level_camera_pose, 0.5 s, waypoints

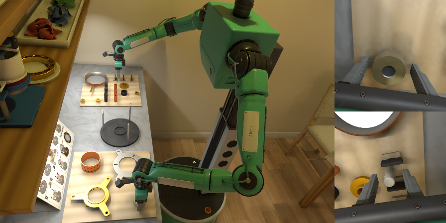R -207 958 1455, 0 100 0, -15 0 99, 46. L 21 981 547, 0 100 0, -8 0 100, 78. Base. Camera 1015, 9 65 76, 99 -14 0
R448739614500600500485500599046 L505745387500600500492500600078 B500500500

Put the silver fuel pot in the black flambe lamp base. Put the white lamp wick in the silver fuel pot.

R449740614500600500485500599046
